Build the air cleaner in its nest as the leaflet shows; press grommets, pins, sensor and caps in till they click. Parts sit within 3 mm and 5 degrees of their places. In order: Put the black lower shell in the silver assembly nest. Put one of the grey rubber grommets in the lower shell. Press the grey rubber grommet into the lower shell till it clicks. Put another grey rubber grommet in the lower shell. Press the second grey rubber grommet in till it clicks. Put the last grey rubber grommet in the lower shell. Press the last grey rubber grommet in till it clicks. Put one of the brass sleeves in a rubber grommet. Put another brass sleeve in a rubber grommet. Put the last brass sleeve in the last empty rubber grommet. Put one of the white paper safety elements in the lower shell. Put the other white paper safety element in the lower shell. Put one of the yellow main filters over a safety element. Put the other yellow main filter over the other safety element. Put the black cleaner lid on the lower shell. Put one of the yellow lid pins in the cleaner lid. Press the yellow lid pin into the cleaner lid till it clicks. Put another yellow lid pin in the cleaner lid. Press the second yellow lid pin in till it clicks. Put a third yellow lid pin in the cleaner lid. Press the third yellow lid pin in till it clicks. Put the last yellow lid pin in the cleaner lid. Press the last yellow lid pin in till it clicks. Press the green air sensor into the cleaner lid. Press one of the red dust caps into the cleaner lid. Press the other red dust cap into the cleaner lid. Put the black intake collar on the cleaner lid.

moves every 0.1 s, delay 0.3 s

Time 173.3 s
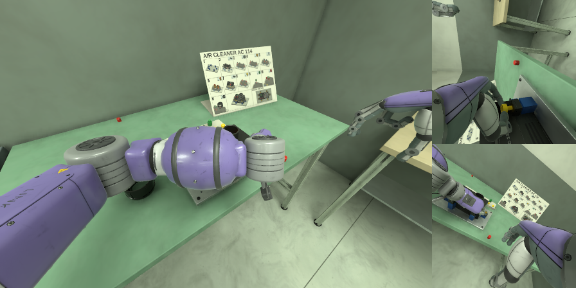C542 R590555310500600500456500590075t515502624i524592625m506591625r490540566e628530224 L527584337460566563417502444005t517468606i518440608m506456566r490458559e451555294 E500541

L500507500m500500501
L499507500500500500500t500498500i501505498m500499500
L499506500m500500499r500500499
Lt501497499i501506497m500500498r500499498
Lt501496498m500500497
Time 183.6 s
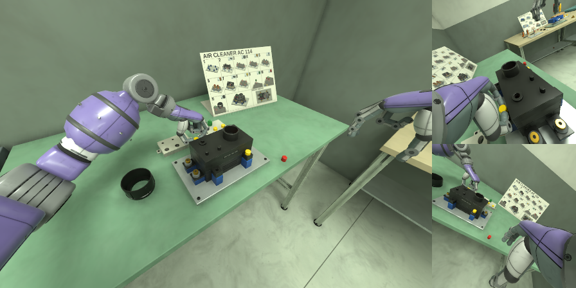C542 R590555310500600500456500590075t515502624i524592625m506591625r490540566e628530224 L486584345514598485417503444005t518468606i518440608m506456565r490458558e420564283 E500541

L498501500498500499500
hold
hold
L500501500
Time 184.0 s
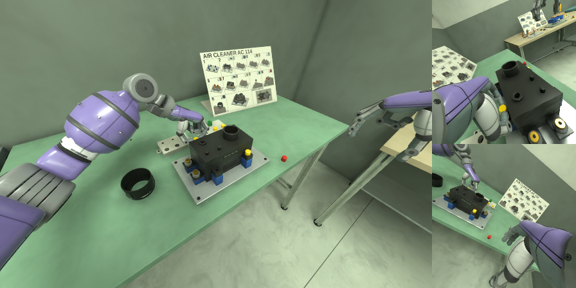C542 R590555310500600500456500590075t515502624i524592625m506591625r490540566e628530224 L486584345514598484417503444005t518468606i518440608m506456566r490458559e420563283 E500541

L500503500
L500504500
L500503500
L499502500
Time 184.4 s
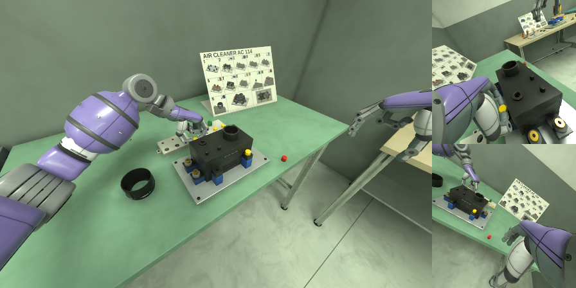C542 R590555310500600500456500590075t515502624i524592625m506591625r490540566e628530224 L486585345515598484417503444005t518468606i518440608m506456566r490458559e420564283 E500541

hold
L500501500
L502501501
L501502500
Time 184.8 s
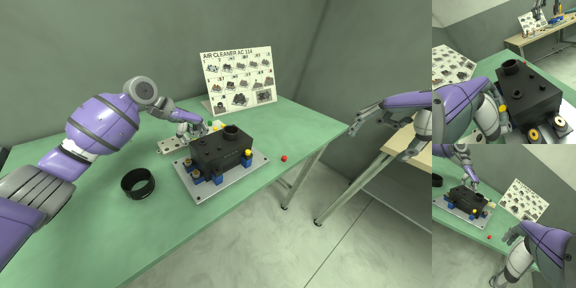C542 R590555310500600500456500590075t515502624i524592625m506591625r490540566e628530224 L486586345515598484417503444005t518468606i518440608m506456566r490458559e420564282 E500541

hold
hold
hold
hold
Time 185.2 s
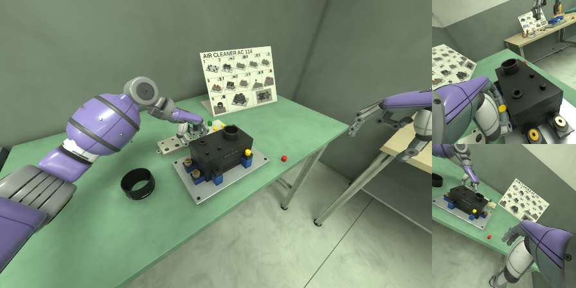C542 R590555310500600500456500590075t515502624i524592625m506591625r490540566e628530224 L486586345515598484417503444005t518468606i518440608m506456566r490458559e420564282 E500541

L500503500
L500505500
L500507500t500499499
L500508500t500498499i500505498
Li501506498m500500499r500500499
Lt500497499m500499498r500500498
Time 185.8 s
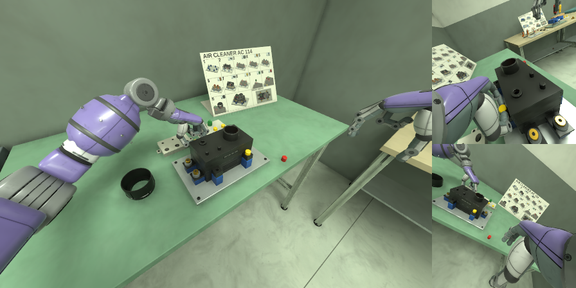C542 R590555310500600500456500590075t515502624i524592625m506591625r490540566e628530224 L486587345515598484417503444005t518468606i518440608m506456566r490458559e420565282 E500541

Lt500496498i501507497r500499498
Lm500499498r500499498
Lt500497499i501506498m500500499
Lt500499499i501502499m500501500r500501500
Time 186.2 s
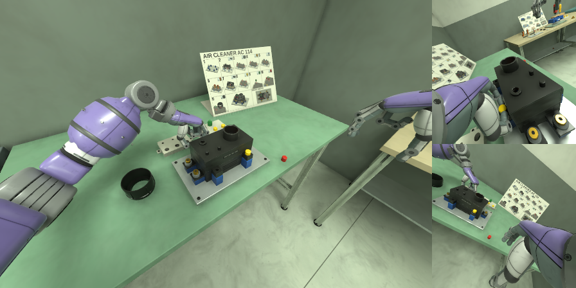C542 R590555310500600500456500590075t515502624i524592625m506591625r490540566e628530224 L486588345515598484417503444005t518468606i518440608m506455565r490458558e420565282 E500541

Lt500501500i500499500m500500501r500501501
Lt500502500m500500501
Lt500503500i500498500
Lt500503501i500497500
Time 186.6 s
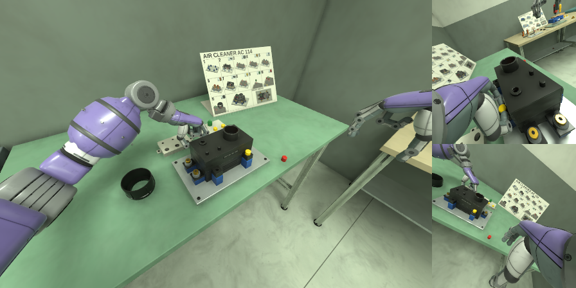C542 R590555310500600500456500590075t515502624i524592625m506591625r490540566e628530224 L486588345515598484417503444006t518468606i518439608m506456564r490458557e420565282 E500541

Lt499505501i499494500m500500502r500500502
Lt499503500m500501505r500501505
Lm500500506r500501505
Lm500500506r500501505
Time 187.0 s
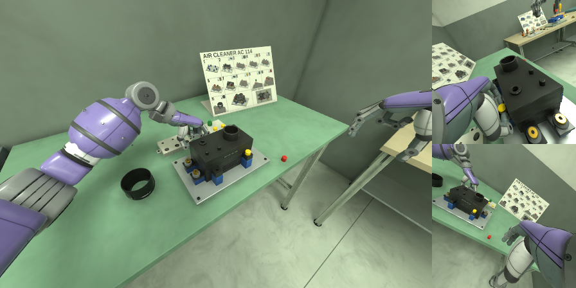C542 R590555310500600500456500590075t515502624i524592625m506591625r490540566e628530224 L486589345515598484417503444012t518472606i518435608m506455565r490458558e420566282 E500541

L499499500m500500504r500501504
L498492498m500501503
L495486497500501501500
L490489494500501503500r500500501
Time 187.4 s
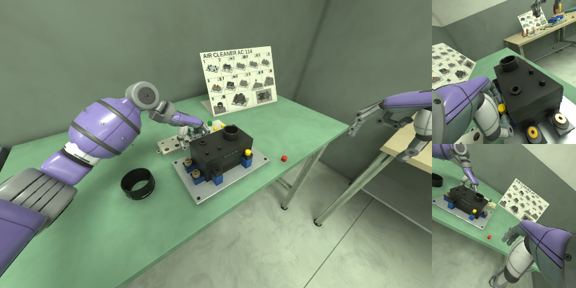C542 R590555310500600500456500590075t515502624i524592625m506591625r490540566e628530224 L486589345515598484417503444015t517474606i517432608m506456572r490459564e420566282 E500541

L487498492500500503500
L491507493500500502500
L497513497
L500515499
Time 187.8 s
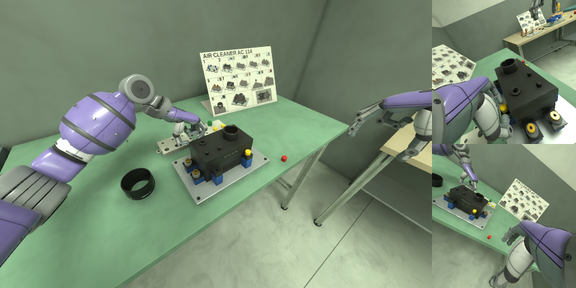C542 R590555310500600500456500590075t515502624i524592625m506591625r490540566e628530224 L482585342512598484417501444014t517474606i517432608m506457574r490460566e417564281 E500541

L499516499
L499515499i500500502
L499514499i500500503
Li499500504
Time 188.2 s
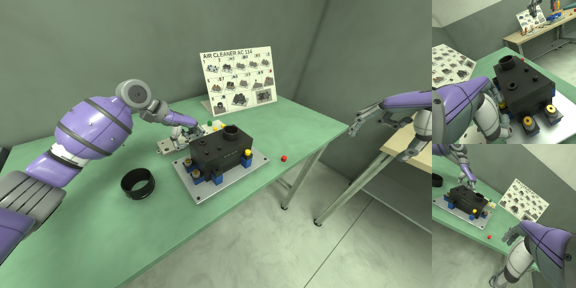C542 R590555310500600500456500590075t515502624i524592625m506591625r490540566e628530224 L481588342512598485417502444014t517474606i517432605m506457574r490460566e416565280 E500541

L498513498i499500505
Li499499506
Li499499506
hold
Li499498506
L498513498t500501500i499497506
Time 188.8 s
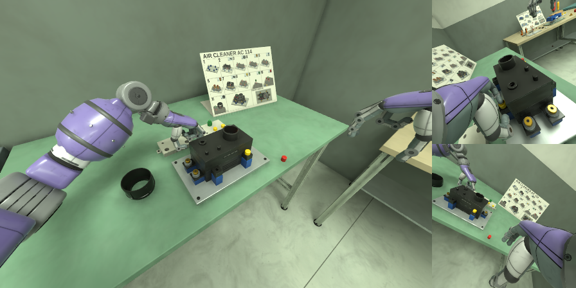C541 R590555310500600500456500590075t515502624i524592625m506591625r490540566e628530224 L482588343513598486417503444014t517474606i518433606m506457574r490460566e416566280 E500541

L498504498i498496506
L498494498498501503500i498496506
L500482499503503503500i499496505
L502472502509506503500i499497502
L505469507512508503500i501501497
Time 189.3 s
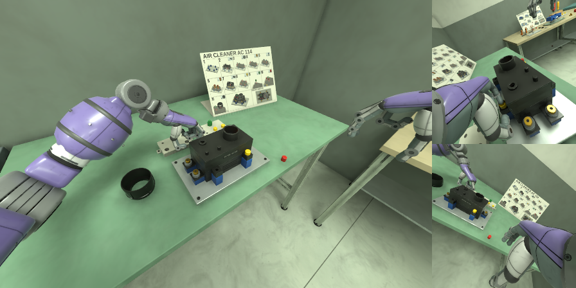C542 R590555310500600500456500590075t515502624i524592625m506591625r490540566e628530224 L481586342511598485417501445016t517475606i517431610m506457574r490460566e416565280 E500541

L508472512514509503500i501502495
L511480519515509503500i501502496
L513488524515509503500
L515495529515509504500
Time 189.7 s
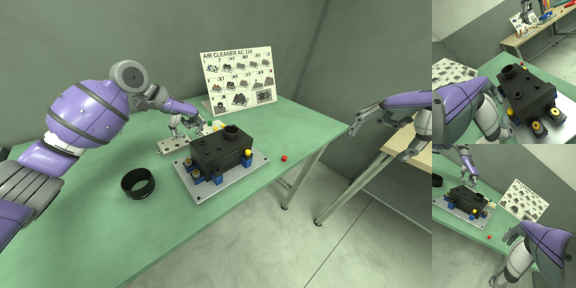C542 R590555310500600500456500590075t515502624i524592625m506591625r490540566e628530224 L483574345506600501411506455016t517475606i517431609m506457574r490460566e417559284 E500541

L516501532516509504500
L516505532516509503500
L515506532516509503500
L515507532516508503500
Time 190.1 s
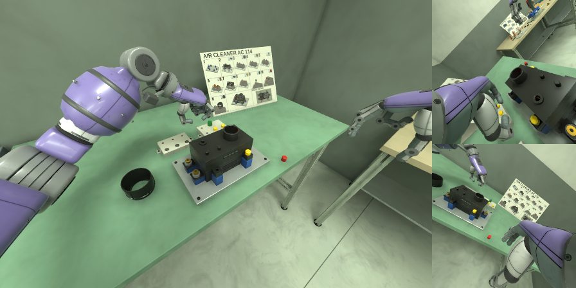C542 R590555310500600500456500590075t515502624i524592625m506591625r490540566e628530224 L489571358502597522405509469016t517475606i517431608m506457574r490460566e425556288 E500541

L516508532516508503500
L515512531516509503500
L515517530516509503500
L512523525516509503500
